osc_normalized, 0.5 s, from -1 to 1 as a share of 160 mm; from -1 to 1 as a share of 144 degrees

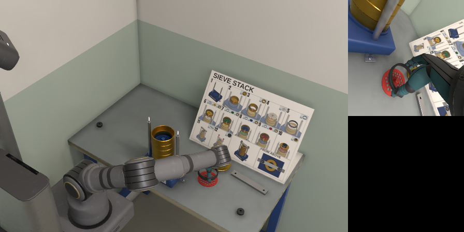R 433 -241 43, 0 0 -100, 77 64 0, 69, tips 12 -3 104, 18 79 105, 3 79 105. Base. Camera -506 -713 1207, 63 42 -65, 56 -83 1

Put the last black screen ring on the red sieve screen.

[-0.001, 0.004, -0.010, 0.000, 0.000, 0.000, -0.36, 0.000, 0.000, 0.000, 0.000, 0.000, 0.000, 0.000, 0.000, 0.000, 0.000, 0.000, 0.000]
